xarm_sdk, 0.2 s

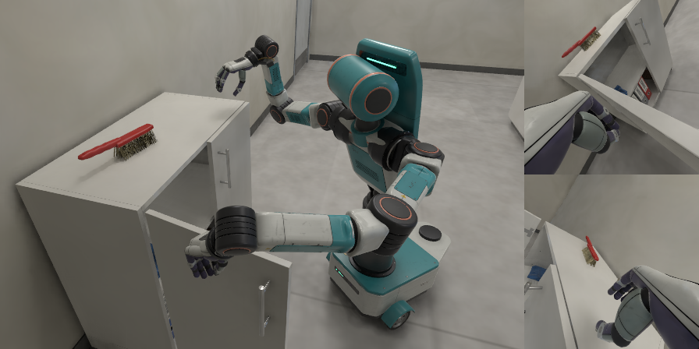R 436 -471 905, 37 -2 -93, 93 -5 37, 48, tips 15 16 122, 21 79 123, 4 79 123, -13 79 120, -28 81 107. L 757 204 754, 0 0 -100, -26 96 0, 0, tips 15 -45 121, 21 -55 121, 4 -51 123, -13 -52 120, -28 -55 107. Camera 909 729 1350, -39 -75 -54, -89 46 0
right.set_servo_cartesian([435.8, -470.7, 905.3, 158.0, -0.2, 86.7])
right.set_gripper_position(441)
right.move_thumb(14.9, 15.8, 122.0)
right.move_index(20.9, 78.7, 123.1)
right.move_middle(3.8, 79.4, 122.9)
right.move_ring(-12.5, 79.4, 119.6)
right.move_little(-27.9, 81.2, 106.5)
left.set_servo_cartesian([757.5, 204.2, 754.3, -179.8, -0.1, -164.8])
left.set_gripper_position(0)
left.move_thumb(15.3, -44.9, 121.5)
left.move_index(21.0, -54.8, 120.9)
left.move_middle(3.8, -50.6, 122.6)
left.move_ring(-12.7, -51.7, 119.6)
left.move_little(-28.0, -54.5, 107.0)

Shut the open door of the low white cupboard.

right.set_servo_cartesian([435.7, -470.8, 905.3, 158.0, -0.2, 86.7])
right.set_gripper_position(438)
right.move_thumb(15.0, 15.8, 122.0)
right.move_index(20.8, 78.9, 123.1)
right.move_middle(3.9, 79.5, 122.8)
right.move_ring(-12.5, 78.8, 119.6)
right.move_little(-27.8, 81.5, 106.9)
left.set_servo_cartesian([741.7, 192.3, 754.6, -179.4, 0.3, -163.8])
left.move_thumb(16.3, -55.9, 116.5)
left.move_index(21.0, -48.8, 118.9)
left.move_middle(3.8, -47.6, 120.6)
left.move_ring(-12.7, -52.5, 119.6)
left.move_little(-27.9, -54.0, 106.8)
